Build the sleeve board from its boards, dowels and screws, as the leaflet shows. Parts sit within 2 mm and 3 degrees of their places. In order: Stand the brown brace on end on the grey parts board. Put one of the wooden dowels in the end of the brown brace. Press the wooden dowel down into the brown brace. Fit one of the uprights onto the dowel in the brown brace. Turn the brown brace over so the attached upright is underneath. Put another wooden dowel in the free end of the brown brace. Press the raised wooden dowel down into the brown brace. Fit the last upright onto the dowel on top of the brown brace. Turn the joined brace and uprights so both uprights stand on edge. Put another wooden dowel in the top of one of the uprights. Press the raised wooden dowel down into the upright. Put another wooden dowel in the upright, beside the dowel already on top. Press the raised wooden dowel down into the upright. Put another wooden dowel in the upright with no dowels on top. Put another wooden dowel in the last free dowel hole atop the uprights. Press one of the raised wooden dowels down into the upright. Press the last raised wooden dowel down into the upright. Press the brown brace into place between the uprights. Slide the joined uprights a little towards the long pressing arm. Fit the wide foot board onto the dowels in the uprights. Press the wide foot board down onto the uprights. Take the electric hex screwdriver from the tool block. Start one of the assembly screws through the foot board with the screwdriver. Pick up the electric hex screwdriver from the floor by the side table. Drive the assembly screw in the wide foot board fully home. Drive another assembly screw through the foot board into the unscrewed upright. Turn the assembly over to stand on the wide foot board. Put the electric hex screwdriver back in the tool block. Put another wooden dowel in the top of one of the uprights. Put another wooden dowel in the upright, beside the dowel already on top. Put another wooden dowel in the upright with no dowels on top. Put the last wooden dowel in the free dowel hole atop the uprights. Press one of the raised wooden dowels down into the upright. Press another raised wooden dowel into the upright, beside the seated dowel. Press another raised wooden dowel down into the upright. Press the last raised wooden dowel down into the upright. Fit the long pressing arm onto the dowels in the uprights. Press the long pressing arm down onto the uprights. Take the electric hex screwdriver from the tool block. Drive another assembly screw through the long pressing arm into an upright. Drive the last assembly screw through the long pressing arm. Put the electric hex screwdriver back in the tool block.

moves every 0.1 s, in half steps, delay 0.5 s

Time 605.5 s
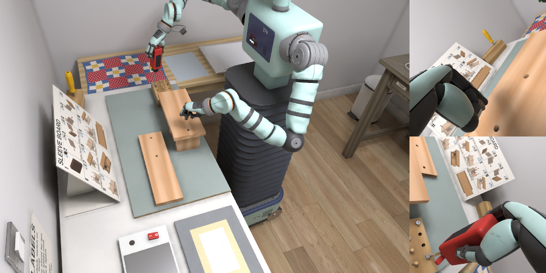C545 R449696570491599504429496430034t519513604i515561605m502559605e488649655 L489710485471595515595531490000t518463568i514460604m505463562e589711457

R504498500
R504498500
R504498500
hold
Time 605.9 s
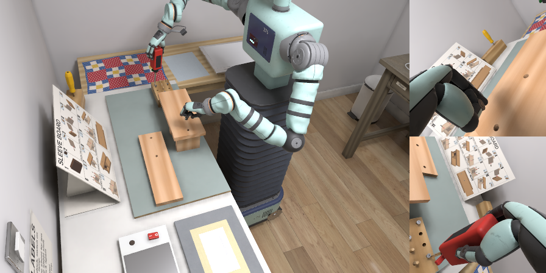C545 R449696570491599504429496430034t519513604i515561605m502559605e488650656 L489711485471595515595531490000t518463568i514460604m505463562e589711457

R502494499
hold
hold
hold
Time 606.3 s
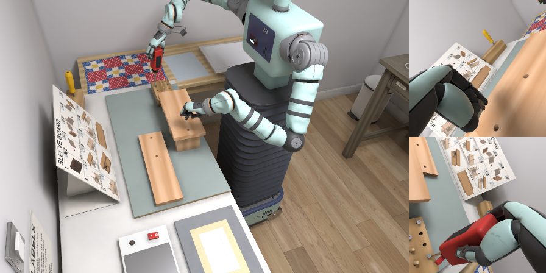C545 R449697570490599504429496430034t519513604i515561605m502559605e488650656 L489711485471595515595531490000t518463568i514460604m505463562e589711457

hold
hold
hold
R503492501
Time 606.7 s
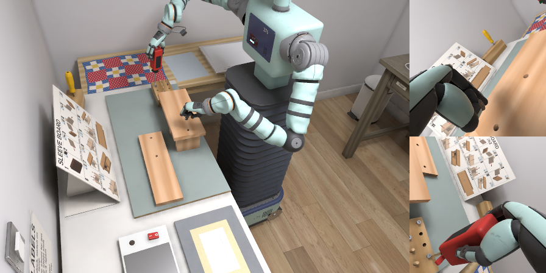C545 R449697570491599504429496430034t519513604i515561605m502559605e488650655 L489711485471595515595531490000t518463568i514460604m505463562e589711457

hold
R504492500
hold
hold
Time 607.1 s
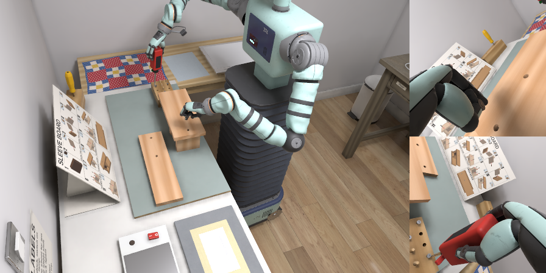C545 R449697570491599504429496430034t519513604i515561605m502559605e488650655 L489711485471595515595531490000t518463568i514460604m505463562e589711457

R504494500
hold
hold
hold
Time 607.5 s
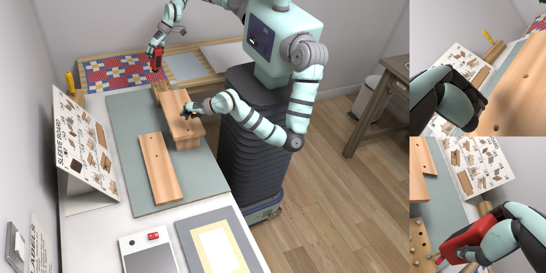C545 R449696570491599504429496430034t519513604i515561605m502559605e488650656 L489711485471595515595531490000t518463568i514460604m505463562e589711457

hold
hold
R504496500
R504498500
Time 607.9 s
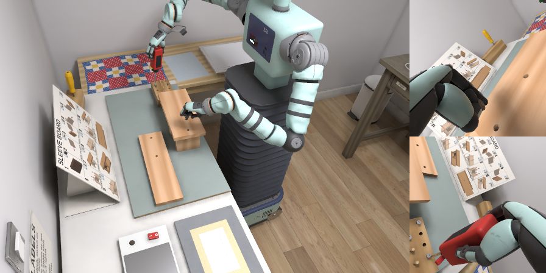C545 R449696570490599504429496430034t519513604i515561605m502559605e488650656 L489711485471595515595531490000t518463568i514460604m505463562e589711457

R503498501
R503498501
hold
R504498500
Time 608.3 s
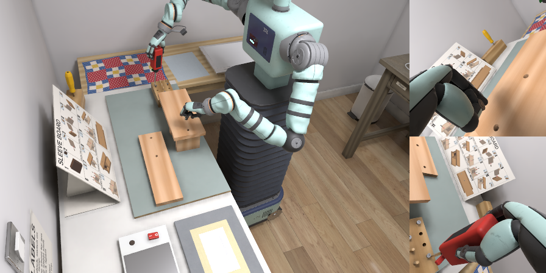C545 R449696570490599504429496430034t519513604i515561605m502559605e488650656 L489711485471595515595531490000t518463568i514460604m505463562e589711457

hold
R502500499
R502500499
R503498501
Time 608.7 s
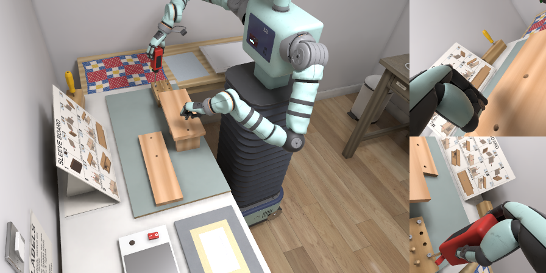C545 R449697571491599504429496430034t519513604i515561605m502559605e488650656 L489711485471595515595531490000t518463568i514460604m505463562e589711457

hold
hold
hold
hold
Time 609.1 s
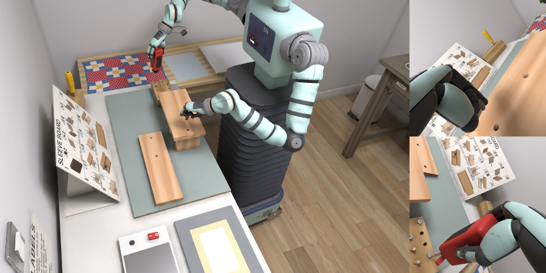C545 R449697571490599504429496430034t519513604i515561605m502559605e488650656 L489711485471595515595531490000t518463568i514460604m505463562e589711457

hold
R503496501
hold
R502494499
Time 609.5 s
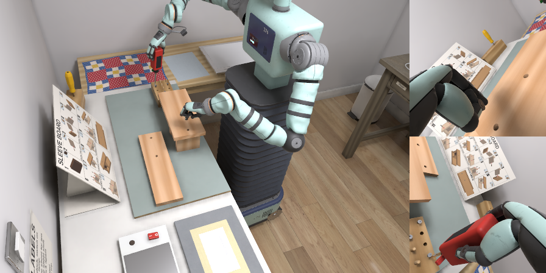C545 R449697571490599504429496430034t519513604i515561605m502559605e488650656 L489711485471595515595531490000t518463568i514460604m505463562e588711457

R502492499
hold
R504492500
R505492497
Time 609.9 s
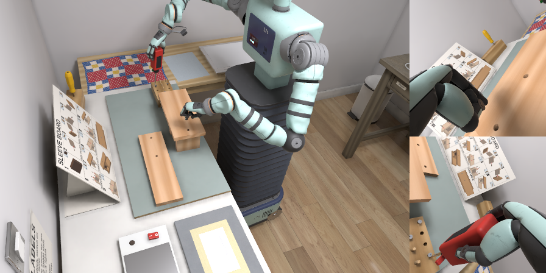C545 R449697571490599504429496430034t519513604i515561605m502559605e488650656 L489711485471595515595531490000t518463568i514460604m505463562e588711457

hold
hold
hold
hold
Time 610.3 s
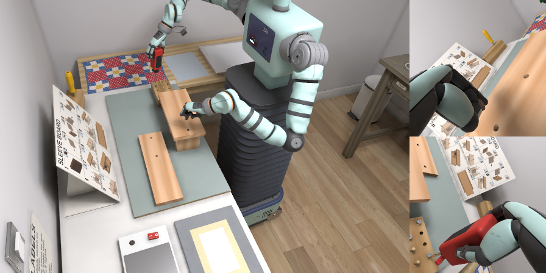C545 R449697571491599504429496430034t519513604i515561605m502559605e488650656 L489711485471595515595531490000t518463568i514460604m505463562e589711457

hold
hold
R503496498
R503498498
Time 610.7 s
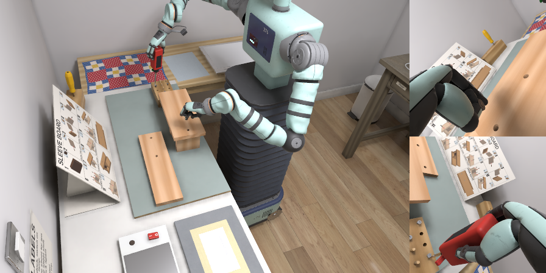C545 R449696570491599504429496430034t519513604i515561605m502559605e488650656 L489711485471595515595531490000t518463568i514460604m505463562e589711457

R502498499
R502498499
R504498500
R504498500
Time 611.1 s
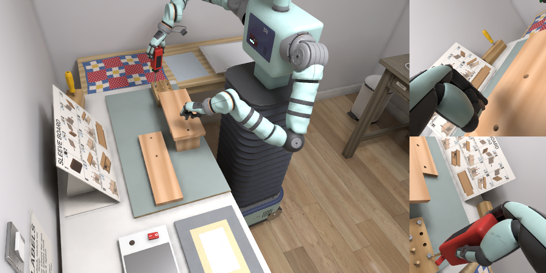C545 R449696570491599504429496430034t519513604i515561605m502559605e488650656 L489711485471595515595531490000t518463568i514460604m505463562e589711457

hold
hold
hold
hold
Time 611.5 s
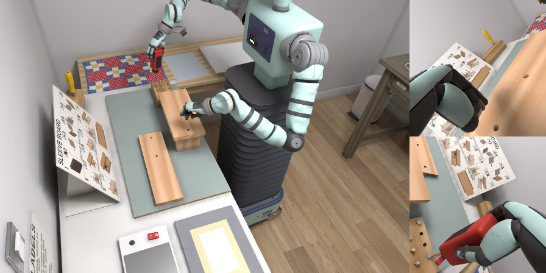C545 R449697570491599504429496430034t519513604i515561605m502559605e488650655 L489711485471595515595531490000t518463568i514460604m505463562e589711457

hold
R503498501
hold
hold
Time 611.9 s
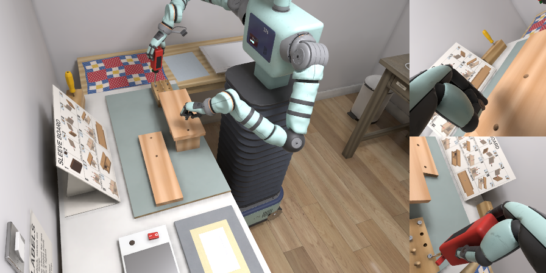C545 R449697570490599504429496430034t519513604i515561605m502559605e488650655 L489711485471595515595531490000t518463568i514460604m505463562e589711457

hold
R502496499
hold
R503496501
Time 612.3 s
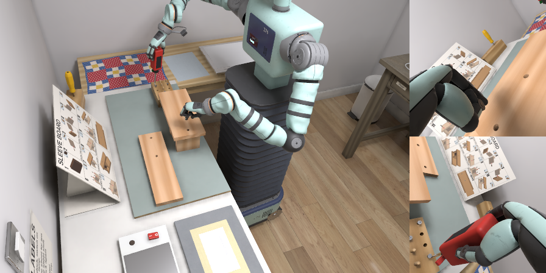C545 R449697570490599504429496430034t519513604i515561605m502559605e488650655 L489711485471595515595531490000t518463568i514460604m505463562e589711457

hold
hold
hold
R502498499
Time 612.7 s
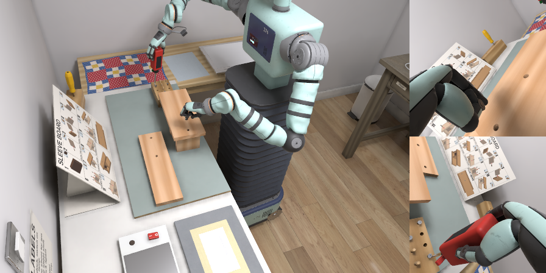C545 R449697570490599504429496430034t519513604i515561605m502559605e488650655 L489711485471595515595531490000t518463568i514460604m505463562e588711457

hold
R503500501
hold
hold
